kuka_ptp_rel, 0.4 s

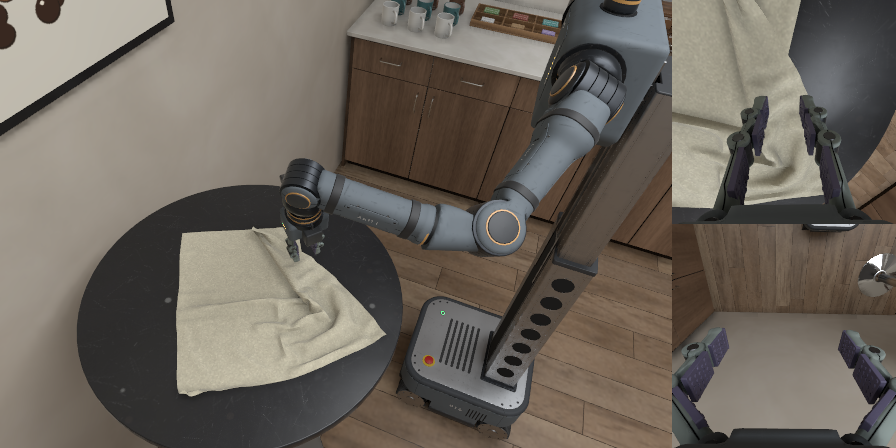R joints 3 143 112 142 -76 14, 402 -336 1417, 0 0 -100, 0 100 0, 106. L joints 22 57 76 66 -102 128, 483 511 1160, 7 -21 -98, -68 -73 10, 32. Torso joints 942. Camera 223 1088 1908, 22 -65 -73, -93 -38 5

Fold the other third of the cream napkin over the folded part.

R: PTP_REL {A1 -0.19, A2 0.15, A3 -0.13, A4 0.14, A5 0.09, A6 -0.12}
R: GRIP(106.0)
L: PTP_REL {A1 -13.70, A2 10.23, A3 4.51, A4 11.96, A5 7.24, A6 6.87}
